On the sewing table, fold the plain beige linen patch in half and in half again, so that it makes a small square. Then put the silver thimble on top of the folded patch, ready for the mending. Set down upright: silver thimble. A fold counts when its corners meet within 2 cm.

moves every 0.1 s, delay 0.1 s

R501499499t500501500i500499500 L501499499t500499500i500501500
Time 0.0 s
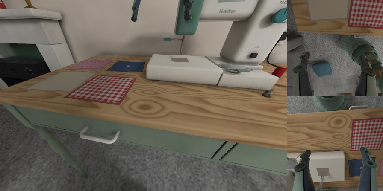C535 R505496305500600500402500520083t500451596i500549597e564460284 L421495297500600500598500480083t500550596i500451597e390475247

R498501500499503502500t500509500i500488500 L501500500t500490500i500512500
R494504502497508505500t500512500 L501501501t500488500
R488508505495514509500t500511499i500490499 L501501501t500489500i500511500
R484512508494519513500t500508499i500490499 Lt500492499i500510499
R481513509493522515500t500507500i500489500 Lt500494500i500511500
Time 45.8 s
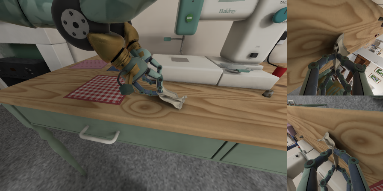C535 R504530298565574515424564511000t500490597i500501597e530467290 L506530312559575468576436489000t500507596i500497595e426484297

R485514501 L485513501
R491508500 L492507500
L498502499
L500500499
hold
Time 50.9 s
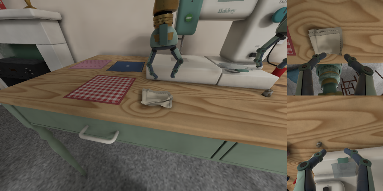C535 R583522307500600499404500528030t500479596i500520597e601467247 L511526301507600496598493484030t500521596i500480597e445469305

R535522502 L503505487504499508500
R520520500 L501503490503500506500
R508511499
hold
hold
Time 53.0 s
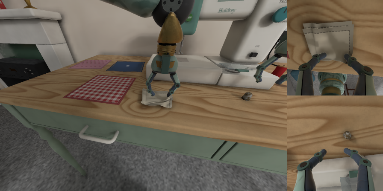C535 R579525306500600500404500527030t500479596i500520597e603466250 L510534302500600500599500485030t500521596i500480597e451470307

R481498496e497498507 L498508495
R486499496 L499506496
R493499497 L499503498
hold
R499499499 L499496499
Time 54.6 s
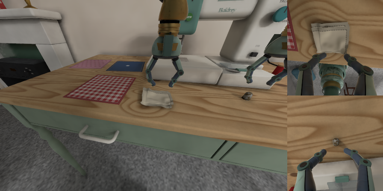C534 R572528306500600500404500528030t500479596i500520597e601468252 L509528302500600500599500485030t500521596i500480597e449468308

R499508499 L503516493
R498511499 L500518495e506509500
R498512500 L498516495e503507500
R499512499 L498513495
R499512499 L499510496
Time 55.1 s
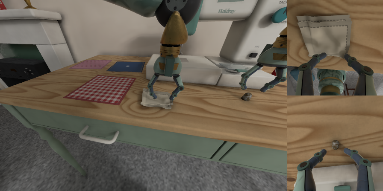C535 R573532305500600500404500527030t500479596i500520597e602468253 L511535298500600500599500485030t500521596i500480597e452471308

R499511499 L499507498
R499509499 L499504499
R499507499 L499502499
hold
hold
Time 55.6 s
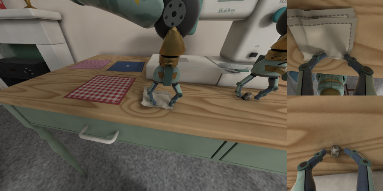C535 R573536305500600500404500528030t500479596i500520597e602470254 L511537298500600500599500485030t500521596i500480597e453472308

hold
Rt500505500i500495500 L499495499
L499490499
Rt500505500i500495500 L498485499
Rt500505500i500495500 L496481500500499500500
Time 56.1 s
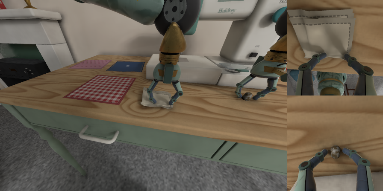C535 R573536305500600500404500527022t500484596i500517597e602470254 L511534298500600500599500485030t500521596i500480597e452470308

Rt500505500i500495500 L491474501500498500500
Rt500505500i500495500 L485469503500495500500
Rt500505500i500495500 L478469504500490500500
Rt500503499i500495498 L474472505500487500500
L472475505500485500500
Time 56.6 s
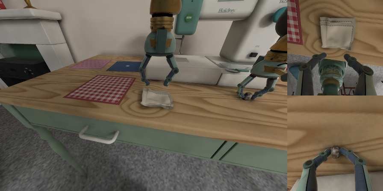C535 R573536305500600500404500527013t500489597i500513598e602470254 L503519300500600500600500496030t500521596i500480597e441461305

L471477505500484500500
L470478506500484500500e470489486
L468479507500484500500e469489483
L467482506500484500500
L467483506500485500500
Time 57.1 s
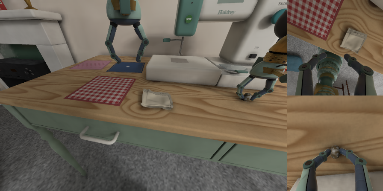C535 R573537305500600500404500527013t500488597i500512597e602471254 L487509303500600500596500527030t500521596i500480597e423457296

L467483507500485500500
L466484507500484500500
L466485507500484501500
L467487507500485501500
L473490505500488500500
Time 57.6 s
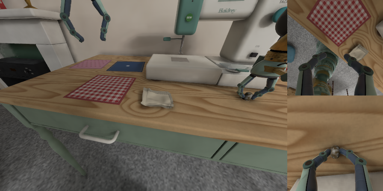C535 R571540303500600500404500528013t500488597i500512597e600474251 L467503306500600500585500553030t500521596i500480597e407461283

L480493503500492500500
L490496502500496500500
L497498500
hold
hold
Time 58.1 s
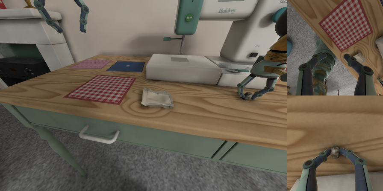C535 R571540303500600500404500528013t500488597i500512597e600474251 L460501307500600500579500562030t500521596i500480597e404462279

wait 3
R501500499 L501499499
hold
hold
R500499499
hold
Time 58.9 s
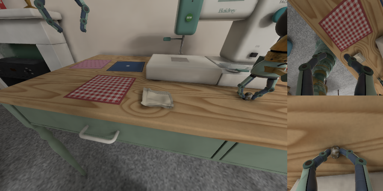C535 R572540303500600500404500528013t500488597i500512597e600474251 L461500307500600500579500562030t500521596i500480597e404461279

R500496499
R500491499i500497499
R497486501
R493484503
R483484505500499500500
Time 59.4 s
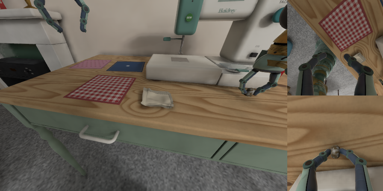C535 R570535304500600500404500528013t500488597i500513597e600472252 L461500307500600500579500562030t500521596i500480597e404461279

R470484505
R461485503500499500500
R458488501500498500500e485492523
R458491500
R457492500500499500500 L500500499
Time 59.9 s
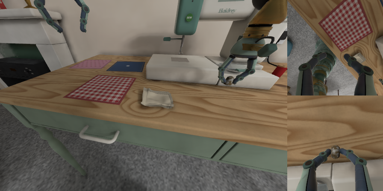C535 R550528306500600500403500525013t500488597i500513597e593469262 L461500307500600500579500562030t500521596i500480597e404461279

R457494499500498500500
R457496498
R457497498500499501500e472498525
R457498498500498501500
R457500498
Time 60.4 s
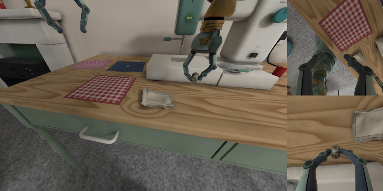C535 R524527305500600499402500522013t500488597i500513597e580468276 L461501307500600500579500562030t500521596i500480597e404461279

R458503498501499500500
R464505498501499500500
R474508498500499500500
R486507498
R495504498
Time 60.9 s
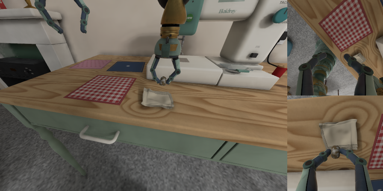C535 R509530305500600500402500520013t500488597i500513597e567471283 L461501307500600500579500562030t500521596i500480597e404462279

hold
R501499499
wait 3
R502499499
hold
hold
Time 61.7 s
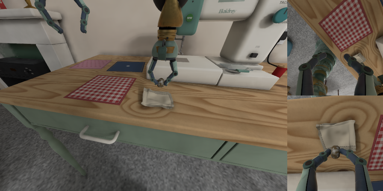C535 R509530305500600500402500520013t500488597i500513597e567471283 L461501307500600500579500562030t500521596i500480597e404462279

hold
R500504498
R500509498
R499513497
R499516497e495507502
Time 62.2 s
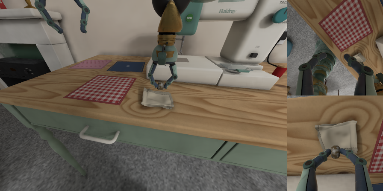C535 R509534305500600500402500520013t500488597i500513597e566473284 L461501307500600500579500562030t500521596i500480597e404462279

R500515498
R500510499
R500507498
R501505498
R501503499
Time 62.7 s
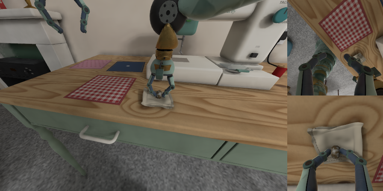C535 R510536306500600500402500520013t500488597i500513597e566472286 L462497309500600500578500562030t500521596i500480597e406458281

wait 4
Rt500501500i500498500
Rt500501500i500499500
Rt500498500i500502500
Rt500496500i500504500
Rt500489500i500510500
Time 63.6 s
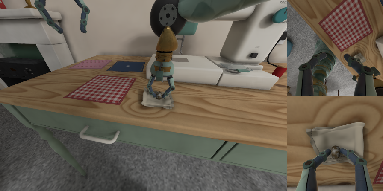C535 R509540304500600500402500520019t500485597i500515597e565476284 L461501307500600500579500562030t500521596i500480597e404462279

Ri500508500
Rt500494500
hold
hold
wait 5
R500496499
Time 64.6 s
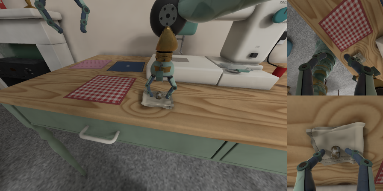C535 R509540304500600500402500520034t500477597i500522597e565476284 L461501307500600500579500562030t500521596i500480597e404462279

R500490499
R501484498
R502480498
R506473496
R511465493
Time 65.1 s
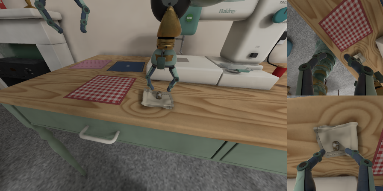C535 R510529303500600500402500520034t500477597i500522597e567471283 L461501307500600500579500562030t500521596i500480597e404462279

R516461489
R520461486e522477486
R524464484e523477482
R526467483
R525473484
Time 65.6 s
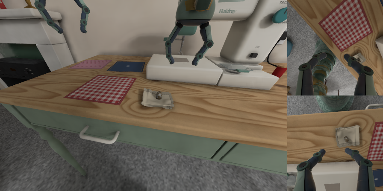C535 R524506298500600500402500520034t500477597i500522597e581455277 L462497309500600500578500562030t500521596i500480597e406457281

R520480487
R513488491
R506495496
hold
R500499499
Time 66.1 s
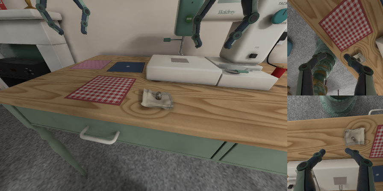C535 R527506293500600500402500520034t500477597i500522597e585457269 L461501307500600500579500562030t500521596i500480597e404462279

hold
hold
hold
hold
hold
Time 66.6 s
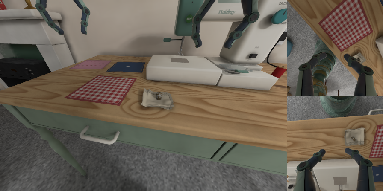C535 R527506293500600500402500520034t500477597i500522597e585457269 L461501307500600500579500562030t500521596i500480597e404462279

hold
hold
hold
hold
hold
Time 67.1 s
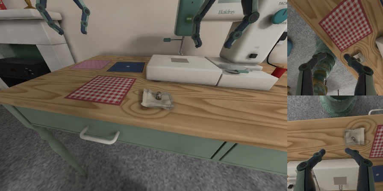C535 R527506293500600500402500520034t500477597i500522597e585457269 L461501307500600500579500562030t500521596i500480597e404462279

done
